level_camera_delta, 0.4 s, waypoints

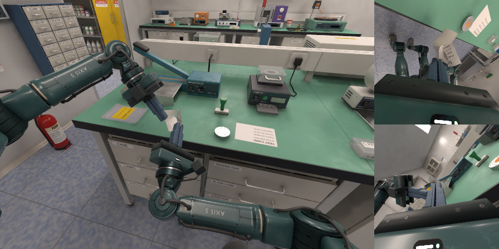R -26 306 374, 12 -29 95, 75 66 11, 2. L -76 289 412, 55 78 -29, 82 -57 4, 2. Head 15 38. Camera 1267, 0 62 79, 100 0 0

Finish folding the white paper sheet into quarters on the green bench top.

R510512502490484515498 L499508501506502493499
